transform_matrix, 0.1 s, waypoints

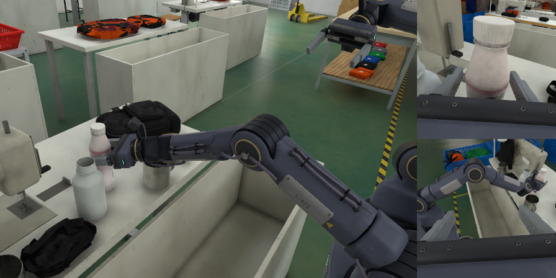R 348 -163 438, 21 86 -46, 97 -24 1, 110. L 837 210 123, 88 43 -21, 44 -90 0, 80. Camera 205 695 647, 41 -75 -52, -84 -53 9
right matrix: 0.104 0.972 0.212 0.348 0.450 -0.236 0.861 -0.163 0.887 0.006 -0.462 0.438; gripper: 0.110
left matrix: 0.191 0.439 0.878 0.837 0.091 -0.898 0.430 0.210 0.977 -0.002 -0.212 0.123; gripper: 0.080

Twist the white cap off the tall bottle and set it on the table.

right matrix: 0.103 0.972 0.212 0.348 0.450 -0.236 0.861 -0.163 0.887 0.007 -0.462 0.438
left matrix: 0.192 0.439 0.878 0.837 0.092 -0.899 0.429 0.210 0.977 -0.002 -0.213 0.124; gripper: 0.048
